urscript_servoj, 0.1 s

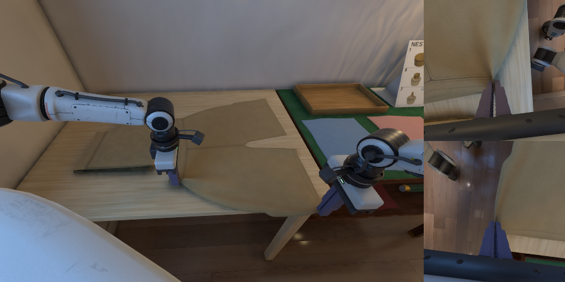R joints 98 22 -122 84 -78 62 -64, 504 -124 811, 0 1 -100, 85 52 1, 3. L joints 80 66 -100 116 79 -76 -7, 385 304 811, -1 0 -100, -85 -52 1, 5. Torso joints 353. Base. Head 29 45. Camera 141 39 1325, 62 34 -70, 48 -88 0
servoj([1.7061, 0.3786, -2.1305, 1.4650, -1.3684, 1.0774, -1.1208]) # right
rq_move(249) # right
servoj([1.4026, 1.1560, -1.7379, 2.0183, 1.3703, -1.3188, -0.1257]) # left
rq_move(244) # left
set_torso([0.353])
set_base([0.000, 0.000, 0.0000])
set_head([0.4977, 0.7818])

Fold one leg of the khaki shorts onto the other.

servoj([1.7070, 0.3840, -2.1330, 1.4757, -1.3711, 1.0772, -1.1168]) # right
rq_move(244) # right
servoj([1.4013, 1.1581, -1.7376, 2.0297, 1.3686, -1.3210, -0.1169]) # left
rq_move(255) # left
set_base([0.000, 0.000, -0.0002])
